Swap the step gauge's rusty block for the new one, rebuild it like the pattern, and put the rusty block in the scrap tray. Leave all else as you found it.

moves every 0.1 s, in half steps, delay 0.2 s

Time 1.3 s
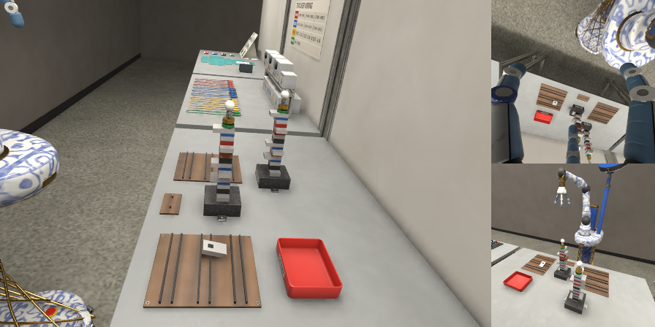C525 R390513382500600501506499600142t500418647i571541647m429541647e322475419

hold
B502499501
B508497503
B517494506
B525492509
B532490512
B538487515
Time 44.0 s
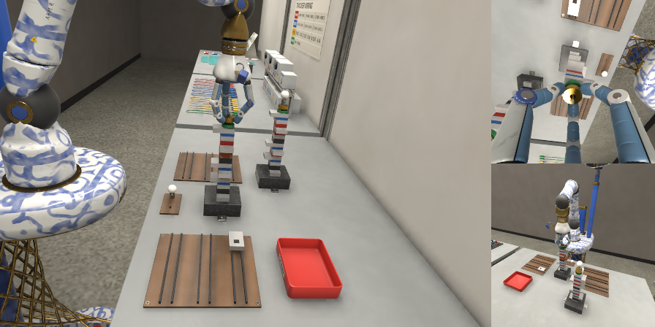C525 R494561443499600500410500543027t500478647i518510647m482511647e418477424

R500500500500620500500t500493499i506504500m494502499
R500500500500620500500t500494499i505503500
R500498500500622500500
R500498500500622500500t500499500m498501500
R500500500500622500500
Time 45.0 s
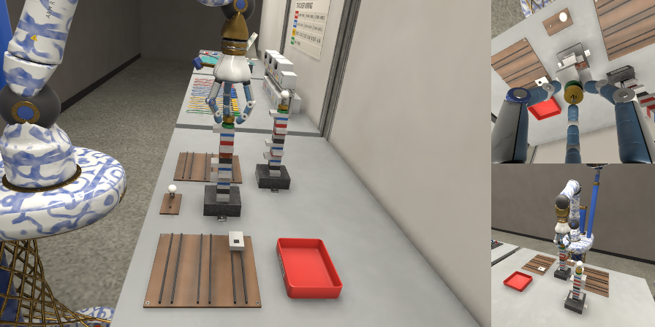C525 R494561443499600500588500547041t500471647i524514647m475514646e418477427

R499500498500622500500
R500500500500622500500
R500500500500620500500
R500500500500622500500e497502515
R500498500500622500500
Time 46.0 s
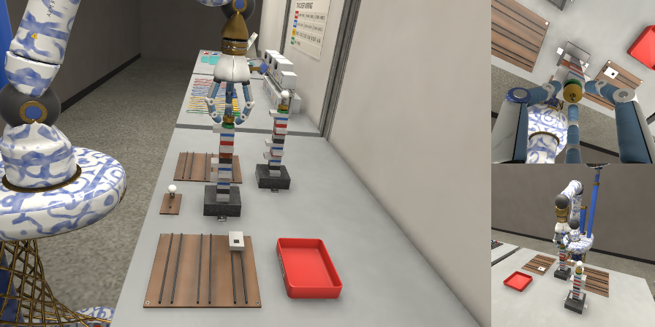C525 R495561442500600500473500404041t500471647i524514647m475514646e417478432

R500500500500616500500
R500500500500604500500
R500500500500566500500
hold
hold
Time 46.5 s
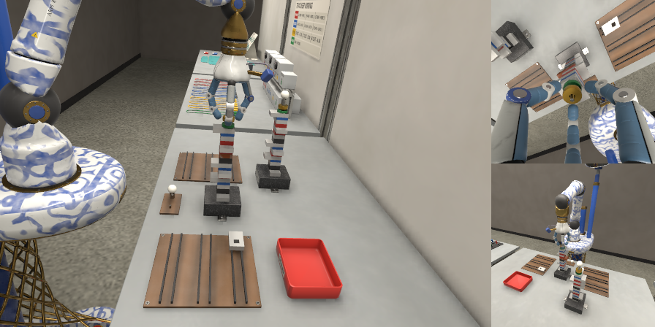C525 R495561442500600500411500454041t500471647i524514647m475514646e416478435

hold
R500498500t500506500i495497500m504498500
Rt500511500i490494500m509495500
Rt500512500i490494500m510494500
R500500500500492500500t500505500i495497500m509494500
R500500500500454500500t500503499i498498499m501499500
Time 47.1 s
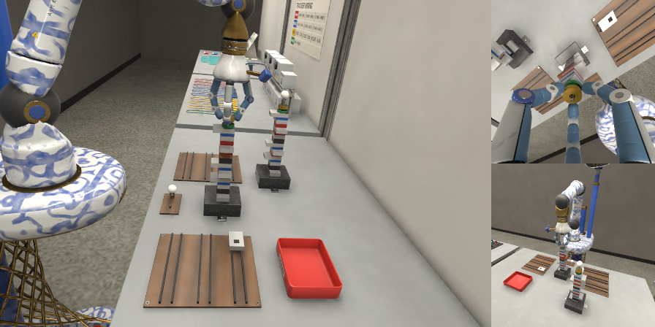C525 R495561442500600500411500455026t500479647i518510647m482511647e416478435

R499500498500412500500t500508495i490494494m508495495
R500500500500386500500t500515493i483489490m516492491
R500500500500380500500t500519491i479487487m521490488
R500498500500378500500t500518492
R497498499500378500500i480486488
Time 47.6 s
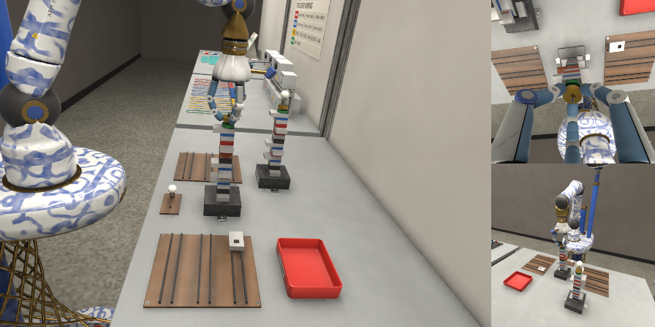C525 R495561443500600500466500406023t500480647i516511647m482509646e417478433

R497498499500378500500
R499498498500378500500i481486488
R499498498500378500500
R499498498500380500500
R499498498500380500500
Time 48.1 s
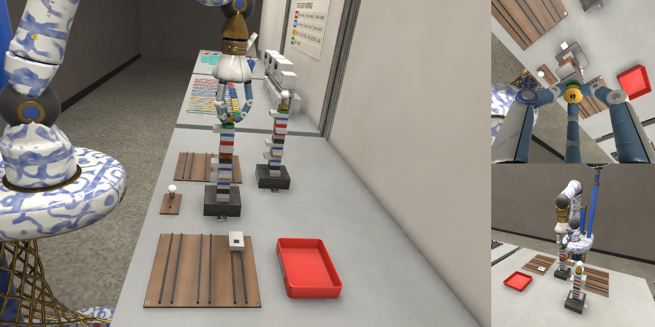C525 R495561443500600500570500429023t500480647i517511647m483510646e417477429

R499498498500378500500
R499498498500378500500
R497498499498378501500
R497498499498378501500
R499498498500378500500
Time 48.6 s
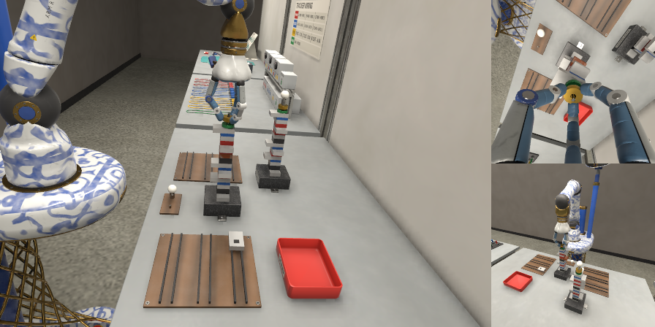C525 R495561443500600500591500541023t500481646i517511647m483510646e417477427

R499498498500378500500t500516492i480485487m520490488e502500499
R499498498500380500500
R498498501498378501500
R497498499500378500500
R498498501500378500500
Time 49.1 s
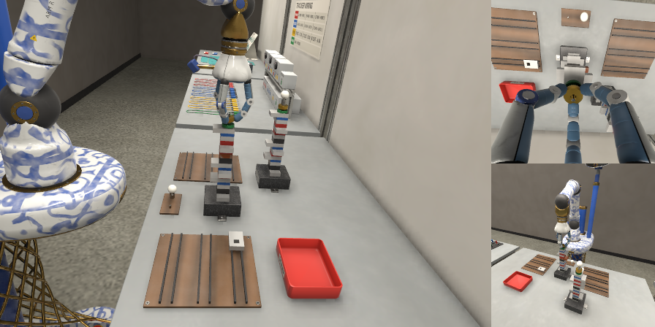C525 R495561443499600500504500600023t500481646i517510646m483510646e418477426

R498498501499378498500
R498498501499378498500
R497498499500380500500
R499498498500384500500
R499498498500394500500
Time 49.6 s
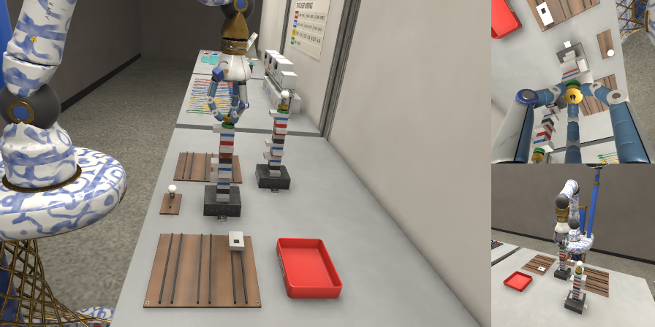C525 R495561443499600500413499548023t500480647i517510646m483510646e418477424

R498498501500434500500
R498498501500476500500
hold
R499498498500500500500
Ri480486488m520492489
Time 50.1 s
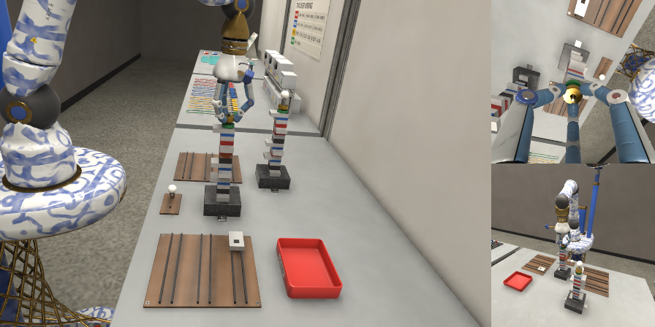C525 R495561443499600500401499511023t500480647i517510646m483510646e419477423

hold
Rt500512494i485489491m516493492
Rt500504499i495496498m505497498
R497498499499508498500t500499500i501500500m499500500
R499498498499544498500t500499500i501501500
R500500500500586500500t500499500i501501500m499501500
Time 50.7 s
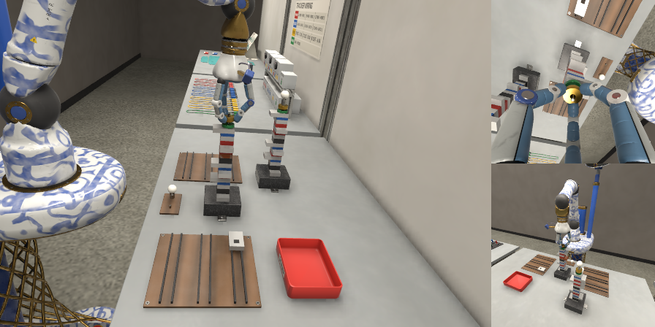C525 R495561443499600500401499511025t500479647i518510647m482510646e418477423

R500500500501610502500t500499499i502501499m498501499
R500500500500616500500t500495499i505503500m495502499
R500498500500618500500t500494500i506503500m493503500
R500498500502618499500m496502500
R500500500502620499500t500498500m498501501
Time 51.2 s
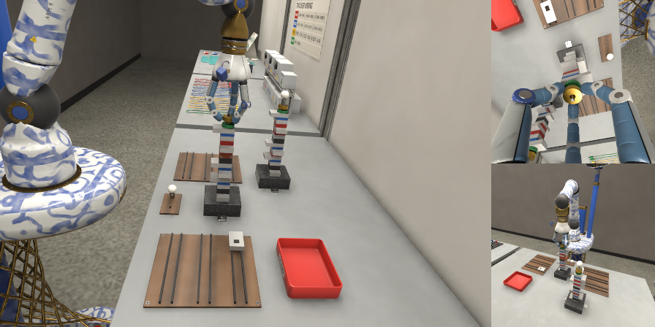C525 R494560443500600500442500582034t500475646i521512646m478512646e418477424

R500500500500620500500i501501500
R500500500500618500500
R500500500500618500500
R500498500502618499500
R500498500502618499500
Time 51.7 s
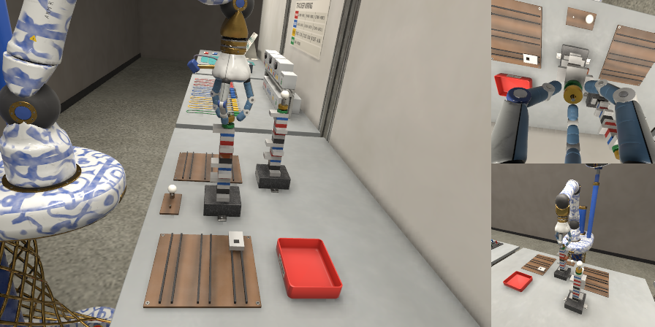C525 R495560443500600500545500589041t500472647i525514647m475514647e417477426

R500500500501618502500e499502514
R500500500501618502500
R501500502500618500500
R500498500502618499500
R500498500502614499500
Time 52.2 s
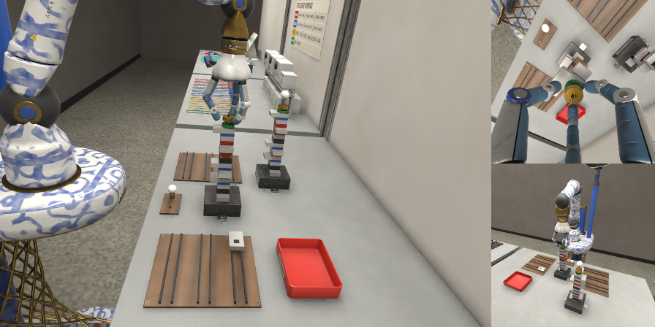C525 R495560443500600500600500502041t500472647i525514647m475514647e417477429

R500500500500602500500
R500500500500562500500
R499500498500524500500
hold
hold
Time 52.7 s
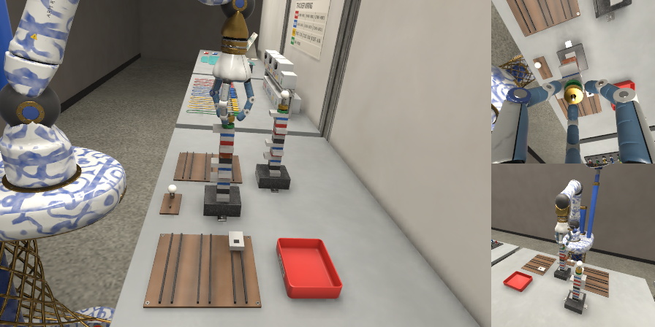C525 R495560443500600500570500429041t500472647i525514647m475514647e417477430

R503500501t500503500i498499500m503499500
R504502503t500508500i493496500m508496500
Rt500512500i490494500m511494500
R500502500500492500500t500511500i490494500m510494500
R499500498500454500500t500502498i497498498m504497497
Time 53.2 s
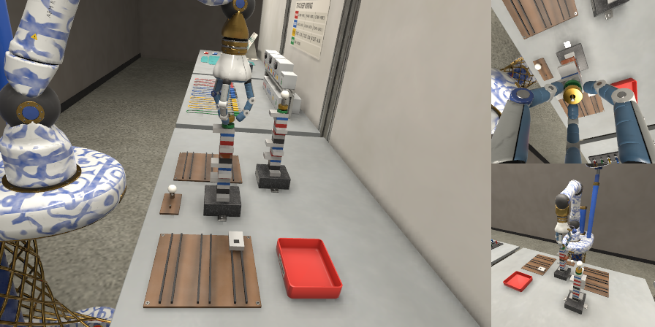C525 R495561443500600500570500429026t500479647i518511647m481511648e417478430

R502500499500412500500t500507495i491495494m511493493
R502500499500390500500t500513492i484490489m519490488
R500498500500384500500t500515492i483489489m521491488
R500498500500382500500i484490490
R500496500500380500500t500514493m520492489
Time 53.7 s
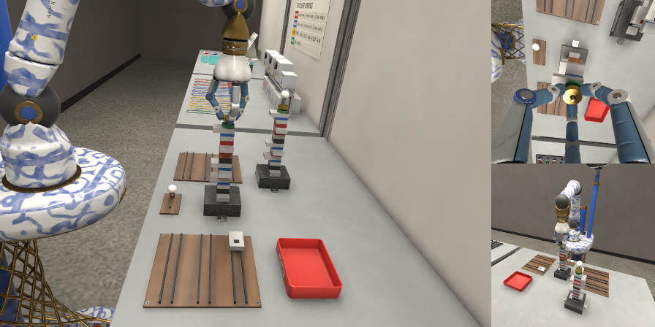C525 R495561443500600500600500506023t500480645i517510645m482508646e418477428

R500496500500382500500t500514494
R500496500500382500500
R500496500500382500500
R500496500500382500500
R500496500500380500500
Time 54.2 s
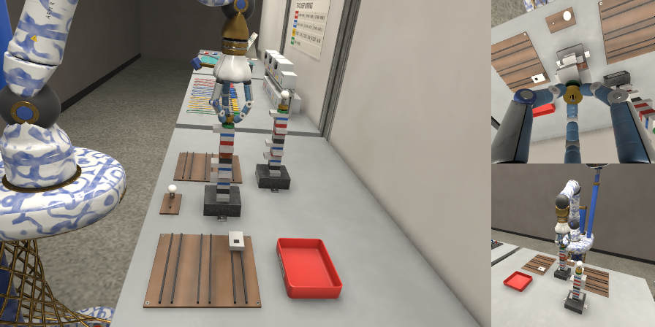C525 R495561443499600500542500591023t500480646i517510645m482509646e418477426

R500496500499380498500
R500496500499382498500
R500496500500382500500
R500494500500382500500
R497494499500382500500
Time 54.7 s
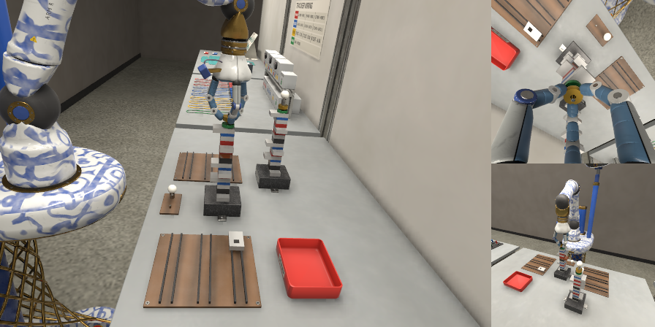C525 R495561443500600500448500585023t500481646i517509645m483509646e418477424

R497496499500386500500
R500498500500398500500
R500498500500436500500
hold
hold
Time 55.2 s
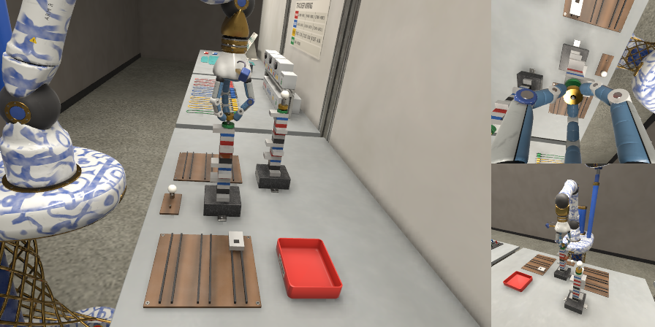C525 R495560443499600500401499510023t500481646i518509645m483510646e419477422

Rt500509496i488494495m514495494
hold
hold
R500498500i487494494m513494494
R500490500
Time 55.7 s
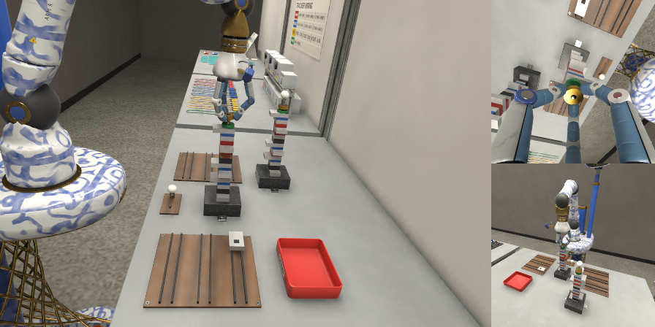C525 R495560443500600500401499511024t500481646i518510646m483511646e418477422

R500478500
R500466500
R497460499500502500500t500510495i485493492m515493492
R479466495500514500500t500512495i483491491m517491491
R458482489498532501500t500513493i481490489m519490489
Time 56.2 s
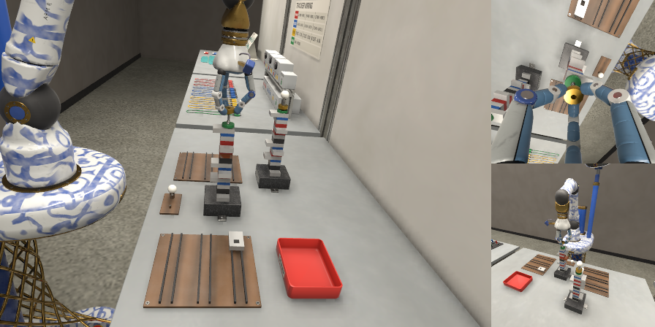C525 R494553443500600501401500511024t500481645i518510646m483511646e417477422

R436520483498550501500t500513494
R425556479500564500500i481491490
R425578479500570500500
R430586481500572500500
R439592483500572500500
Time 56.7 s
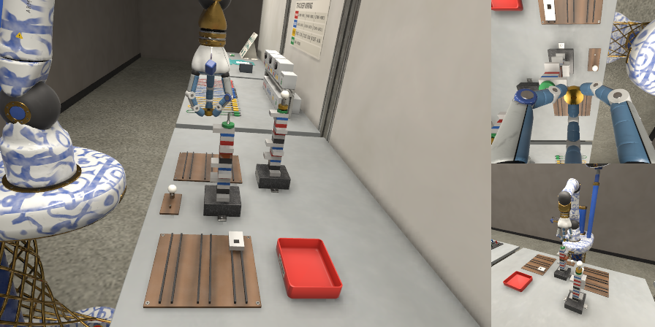C525 R478561438500600500416500555023t500481645i518510646m483510646e403473420

R447598486500572500500
R458604489500572500500
R467608490501570502500
R476608493500568500500
R479608495500566500500
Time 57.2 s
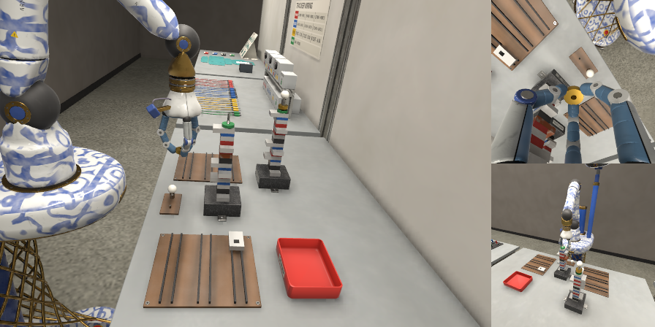C525 R465591434499600500473500596023t500481645i518510646m483510646e405473420

R482606496502562499500e577522524
R485600497502556499500e580528529
R489580497499540498500e568528524
R494556497499524498500e549524514
R497528499t500512494i480492489e524514507
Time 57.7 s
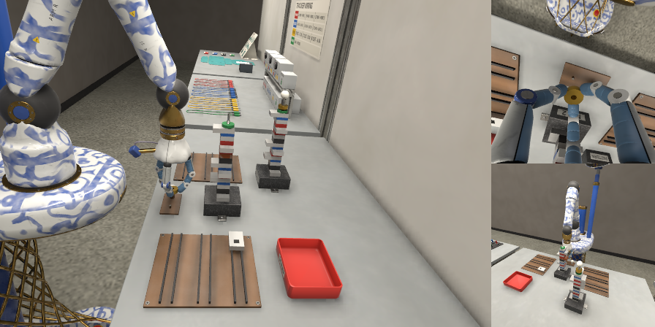C525 R461616433500600499520501598023t500481645i518510646m483510646e424480426

Re506504503
R500498500500500500500t500510496i483493492m516492492
R500498500t500507497i487494494m514495494
R500500500
R499504498503500501500
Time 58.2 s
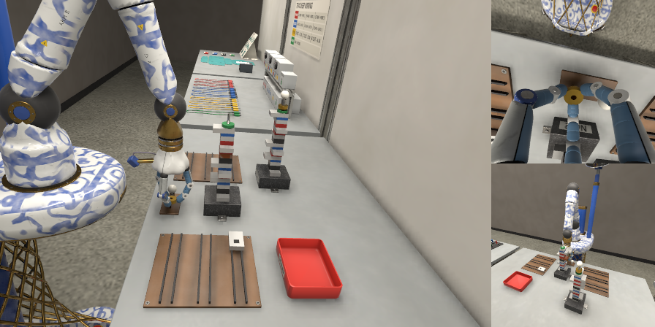C525 R460618433500600499523501597024t500481645i518511646m483510646e428481427

R497508495504500503500m514494493
R498512496
R499512498501500502500
R498512501
R500512500
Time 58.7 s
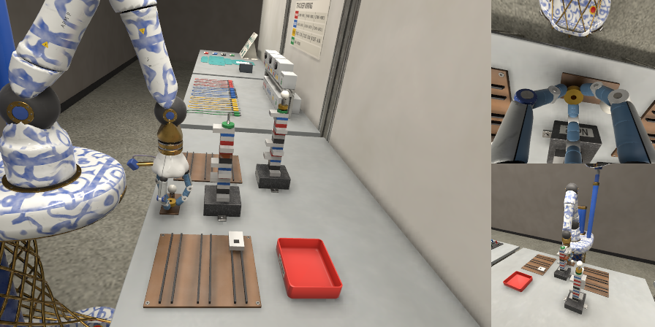C525 R460621433498600501523499597024t500481645i518511646m483510646e430483426

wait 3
R500502500t500504498i493497497m507497497
Rt500499500i499500500m501500500
Ri501500500m499500500
Rt500499500i501501500m498501500
Rt500498500i501501500
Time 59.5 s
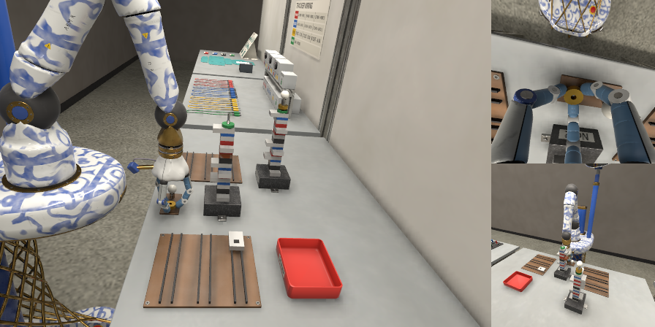C525 R460622433498600501523499597026t500479646i519511646m482511646e432484426

R500496500t500497500i502502500m497502500
R500474500t500489501i508505500m491505501
R500448500500504500500t500489501i509505500m490506501
R505416502500516500500i506504501m493504501
R513394502500532500500
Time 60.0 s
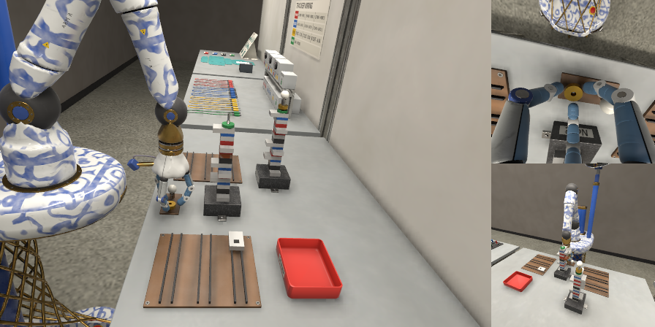C525 R460617433499600501524499597043t500470646i526515646m475515646e427481425

R519384506498546501500i501500500
R522382506498554501500
R527380508498560501500
R529380507500562500500
R534382509500562500500
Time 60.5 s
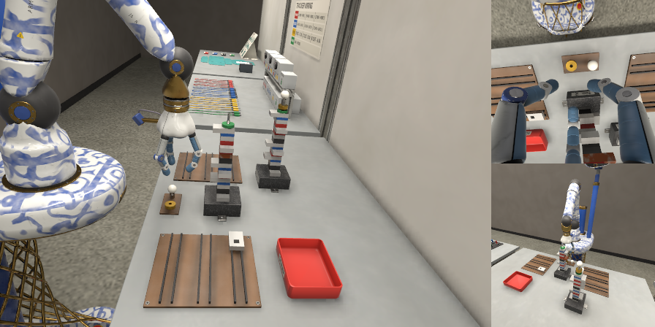C525 R465588435499600501561500579050t500467647i528516646m472517647e404473421

R541388512498564501500
R558402519498568501500
R577422524501570502500
R586466528501564502500
R582512526500552500500
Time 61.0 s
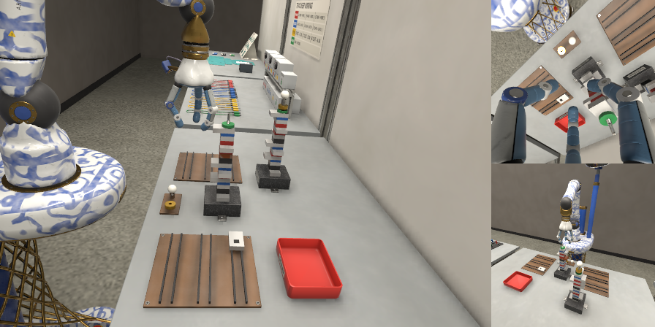C525 R478561439500600500595500532050t500467647i528516646m472517647e403473421

R553540517500530500500
R519546506500512500500
R502530499
R500512500
hold
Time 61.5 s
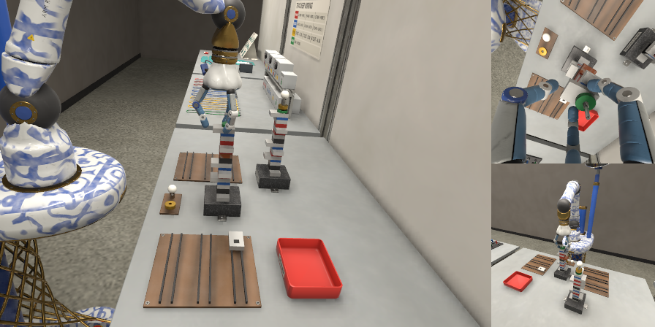C525 R489567442499600500600501508050t500467647i528516646m472517647e415476425

hold
R500500500501500497500t500503500i498499500m503498500
Rt500508500i493496500m508495500
Rt500512500i490494500m511493500
Rt500512500i490494500m511493500
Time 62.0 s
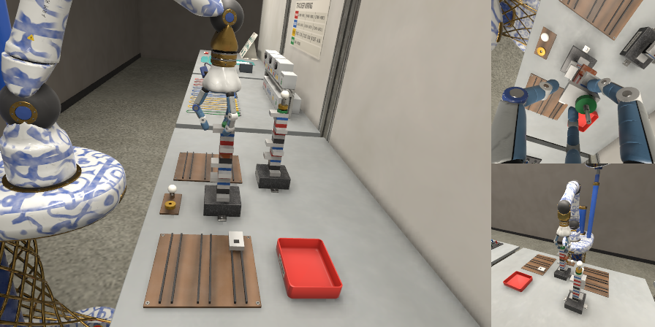C525 R489568442500600500600500508044t500470647i526515646m474515647e415476425

Rt500512500i500501500m500500499
R500500500t500501498i495498497m507497496
Rt500503497i489495495m512494494
R503498501t500505495i485492493m517492492
R500488500i486494494m515494494
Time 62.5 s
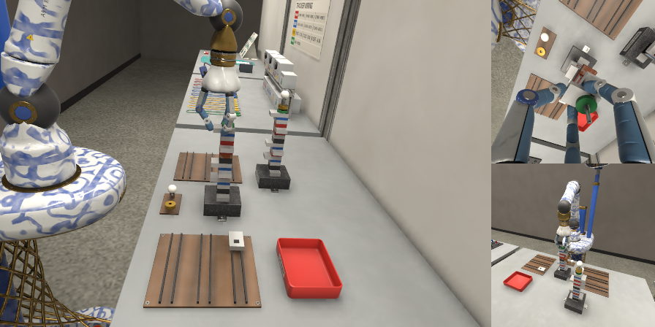C525 R489568442500600500600500508032t500479646i523512647m477511647e415476425

R498478501m515496494
R500464500
R500452500t500505498
R500442500
R500442504500498500500
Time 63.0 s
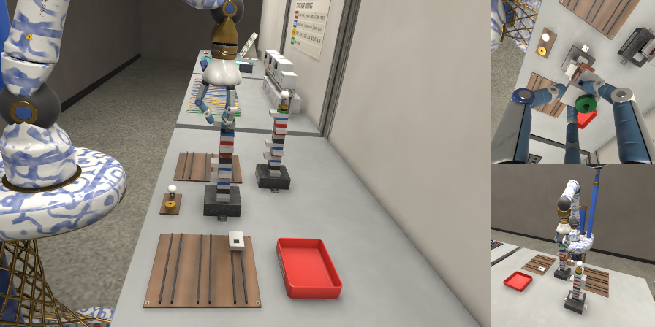C525 R489559442500600500600500508031t500479645i523511646m478511647e413476424

R504456525500484500500
R511480549500466500500
R517520568500450500500
R520556578500440500500
R519578576500436500500i485496494m516496494
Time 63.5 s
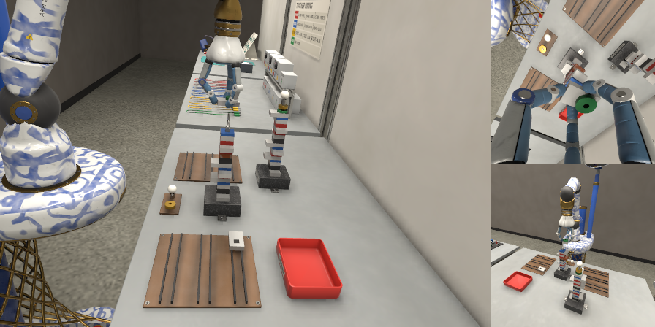C525 R492555453500600500594500535031t500479645i523511646m478511647e415476426

R517588568500434500500
R515594560502434499500
R514598554502434499500
R511602546501436497500
R511604542501436497500m516496494
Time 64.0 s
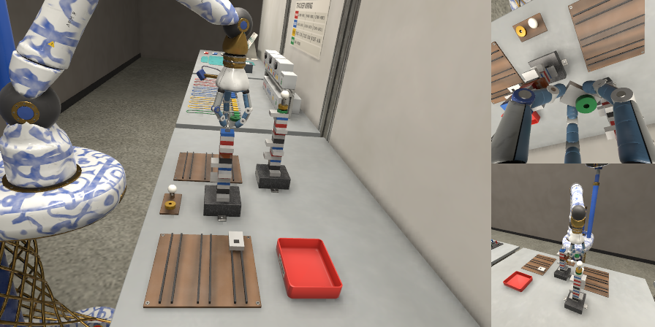C525 R496580470499600500558501581031t500479645i523511646m478511647e429483434

R510606540502438499500
R510606540502438499500
R508602536502442499500
R507594533501450497500t500504499
R505576522501464497500i485496494
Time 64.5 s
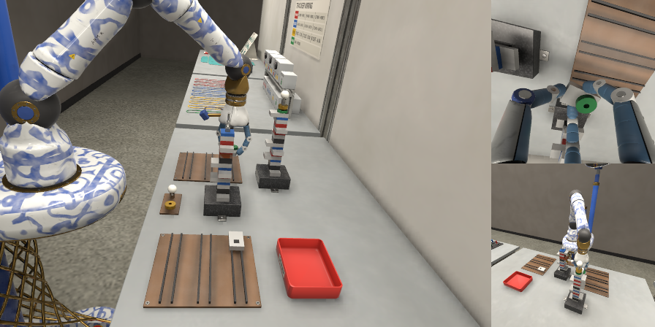C525 R498605479499600500512500599031t500479645i523511646m478511647e444496440

R503552514502478499500m516497494
R501526506502490499500
hold
R499500498i485497494
hold
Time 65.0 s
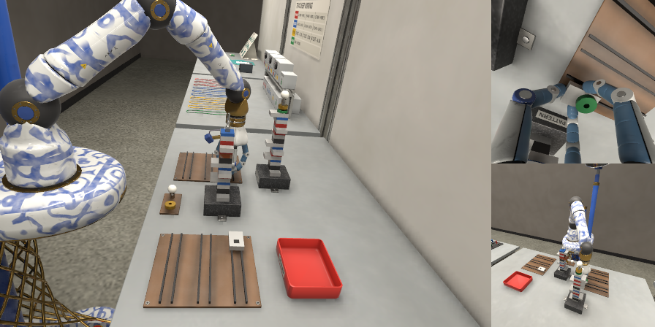C525 R499617483500600500493500600031t500480645i523512646m478512647e450502443

hold
hold
R499508498504500500500
R500518496506502499500
R500522496t500503499i484497494
R498518496
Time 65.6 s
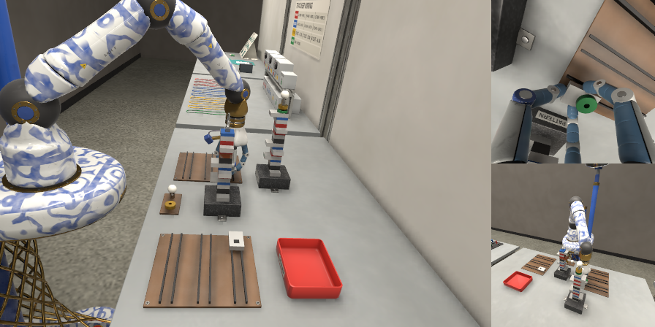C525 R499618483500600502493498600031t500480645i523512646m478512647e451503442

R499510498
hold
hold
R500502500t500501499i492498497m508498497
Rt500500499i499500500m501500500
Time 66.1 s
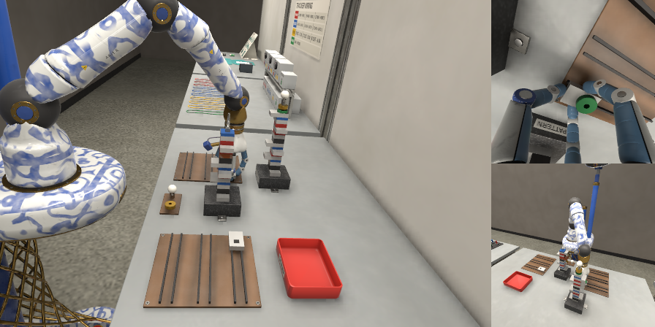C525 R499621482500600503494497600031t500480645i523512646m478512647e451504442

Rt500499500i501501500m499500500
Rt500498500i501501500m499501500
Rt500498501i501501500m499501500
R500496500t500497500i502502500m498502500
R500474500t500491501i506504500m494504500
R499450498500502500500t500491501i505504500m495504500e477472495
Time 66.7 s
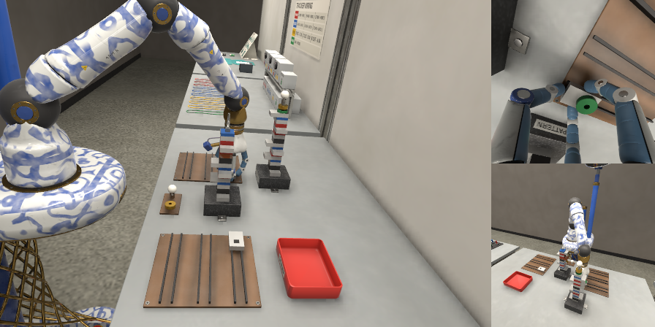C525 R499621482500600503494497600038t500476645i526514646m475513647e451504442

R491422491500512500500i502502500
R484404484500522500500
R475394475498534501500t500498500
R468394467499542503500t500499500m500500499
R467394465499546503500
